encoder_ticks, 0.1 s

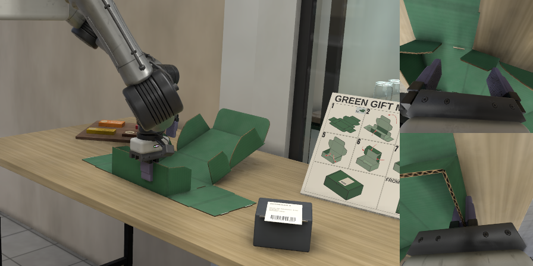R joints 20 36 -70 106 31 -79 -35, 305 -155 42, 0 0 -100, -98 -18 0, 3. L joints 55 18 -96 85 62 -73 -8, 430 29 103, -9 -1 -100, 99 14 -9, 94. Torso joints 524. Base. Camera -422 -1491 532, 54 81 -24, 84 -54 4
2270,2462,1247,3249,2400,1152,1650,3,2675,2250,953,3020,2754,1217,1951,94,524,0,0,2048

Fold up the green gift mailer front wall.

2263,2461,1250,3246,2394,1159,1665,0,2658,2252,979,3014,2869,1182,1903,94,523,0,0,2048
